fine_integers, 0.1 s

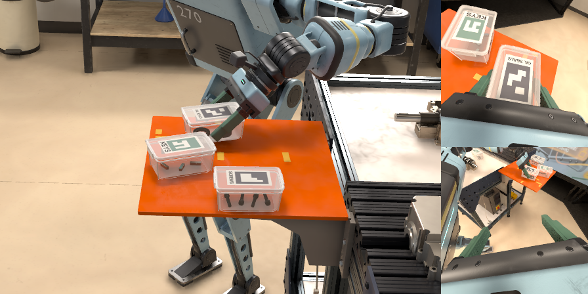R 341 -34 1204, 15 80 -58, 96 1 26, 110. L 543 472 1024, 63 -37 -68, -50 -86 0, 77. Camera 1505 1403 1724, -63 -60 -49, -70 71 4
34063,-3356,120446,-16058,-18490,-10884,11000,54270,47159,102448,26110,-7060,11338,7724

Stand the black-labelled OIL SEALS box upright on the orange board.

34067,-3357,120438,-16058,-18489,-10881,11000,54271,47159,102247,26112,-7055,11342,6942
